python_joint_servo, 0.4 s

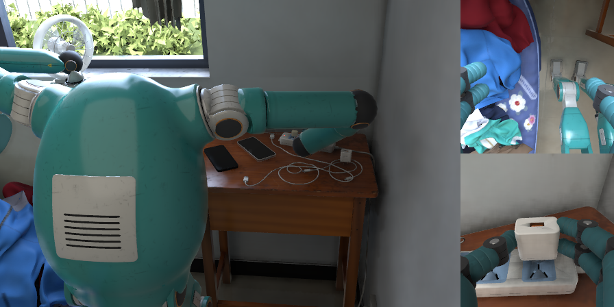R joints 43 88 -65 110 -29 -56 -141, 551 -493 811, 92 -28 -28, -29 -96 0, 34, tips 0 -25 145, 12 26 146, -12 25 146. L joints 96 93 -76 134 -85 78 -26, 369 276 892, 0 0 -100, 1 -100 0, 95, tips 0 57 146, 12 -56 146, -12 -56 146. Torso joints 421. Base. Camera -945 -409 1585, 86 14 -50, 13 -99 -5
right.servo_j([0.752, 1.539, -1.131, 1.912, -0.510, -0.972, -2.458])
right.gripper.move(0.034)
right.move_thumb(0.000, -0.025, 0.145)
right.move_index(0.012, 0.026, 0.146)
right.move_middle(-0.012, 0.025, 0.146)
left.servo_j([1.680, 1.623, -1.329, 2.336, -1.491, 1.360, -0.460])
left.gripper.move(0.095)
left.move_thumb(0.000, 0.057, 0.146)
left.move_index(0.012, -0.056, 0.146)
left.move_middle(-0.012, -0.056, 0.146)
torso.move(0.421)
base.move(0.000, 0.000, 0.000)

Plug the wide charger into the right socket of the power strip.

right.servo_j([0.742, 1.509, -1.136, 1.880, -0.534, -0.969, -2.446])
right.gripper.move(0.019)
right.move_thumb(0.000, 0.002, 0.133)
right.move_index(0.012, 0.003, 0.138)
right.move_middle(-0.012, 0.002, 0.138)
left.servo_j([1.682, 1.620, -1.329, 2.333, -1.490, 1.362, -0.459])
left.gripper.move(0.096)
left.move_thumb(0.000, 0.056, 0.146)
